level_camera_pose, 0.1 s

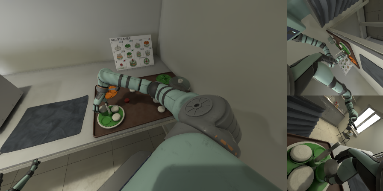R -248 489 345, 0 100 0, -54 0 -84, 43, tips 13 11 105, 18 67 105, 4 67 105. L -420 410 36, -34 21 91, -94 0 -35, 81, tips 13 10 103, 18 -89 104, 3 -90 105. Base. Head -44 47. Camera 1550, 0 73 68, 100 -1 0
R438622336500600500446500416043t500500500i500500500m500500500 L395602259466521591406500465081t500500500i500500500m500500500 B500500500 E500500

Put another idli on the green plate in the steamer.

R438624336500600500446500416029t501513498i500490498m500497499
